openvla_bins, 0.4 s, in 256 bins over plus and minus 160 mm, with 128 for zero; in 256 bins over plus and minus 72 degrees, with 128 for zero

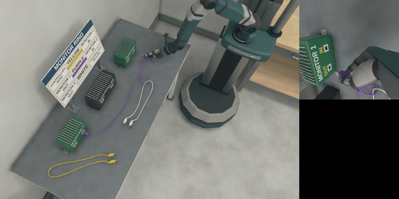R -21 -284 1666, -96 25 -10, -4 23 97, 2, tips 20 36 125, 16 60 125, 7 45 63. Base. Camera 1454, 3 -46 -89

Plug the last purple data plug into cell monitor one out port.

103 140 144 126 127 130 0 128 128 128 128 128 128 128 128 128 128 128 128
